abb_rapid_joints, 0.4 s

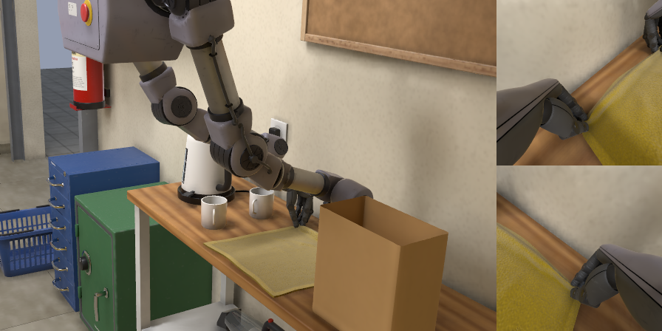R joints 16 -7 53 -1 -32 -3, 554 -187 767, 1 6 -100, 100 7 1, 2, tips 15 34 125, 21 50 126, 5 52 127, -11 47 121, -28 48 110. L joints 22 -10 47 18 -37 -24, 555 91 768, -6 -21 -98, -95 31 -1, 1, tips 15 -35 125, 21 -52 126, 5 -51 126, -11 -47 122, -28 -49 110. Torso joints 595. Base. Camera -499 -1235 1453, 52 80 -30, 84 -54 4
T_ROB_R: MoveAbsJ [16.5,-6.5,53.3,-1.1,-32.4,-2.6], vmax, fine, tool0;
T_ROB_R: g_MoveTo 1.7;
T_ROB_R: Set_thumb [14.6,34.3,124.5];
T_ROB_R: Set_index [20.7,50.4,125.6];
T_ROB_R: Set_middle [5.0,51.7,127.2];
T_ROB_R: Set_ring [-10.7,46.9,121.4];
T_ROB_R: Set_little [-28.3,48.3,109.6];
T_ROB_L: MoveAbsJ [22.1,-10.0,47.3,18.4,-37.3,-24.3], vmax, fine, tool0;
T_ROB_L: g_MoveTo 1.3;
T_ROB_L: Set_thumb [15.3,-35.1,125.4];
T_ROB_L: Set_index [20.8,-52.1,126.2];
T_ROB_L: Set_middle [5.0,-50.8,126.4];
T_ROB_L: Set_ring [-10.8,-47.5,121.7];
T_ROB_L: Set_little [-28.5,-49.0,109.6];
Set_torso [595.4];
Set_base [0.0,0.0,0.0];

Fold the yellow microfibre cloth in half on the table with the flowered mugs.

T_ROB_R: MoveAbsJ [13.3,-7.0,62.5,-1.2,-38.8,-3.0], vmax, fine, tool0;
T_ROB_R: g_MoveTo 0.0;
T_ROB_R: Set_thumb [21.4,79.7,99.3];
T_ROB_R: Set_index [18.7,24.7,111.7];
T_ROB_R: Set_middle [5.0,37.7,118.2];
T_ROB_R: Set_ring [-10.3,47.5,122.1];
T_ROB_R: Set_little [-28.5,48.0,109.6];
T_ROB_L: MoveAbsJ [19.0,-9.7,56.8,19.8,-45.5,-25.0], vmax, fine, tool0;
T_ROB_L: g_MoveTo 0.0;
T_ROB_L: Set_thumb [19.1,-72.1,108.1];
T_ROB_L: Set_index [18.8,-31.5,117.0];
T_ROB_L: Set_middle [5.0,-40.2,120.1];
T_ROB_L: Set_ring [-11.2,-46.8,121.6];
T_ROB_L: Set_little [-28.5,-48.7,109.6];
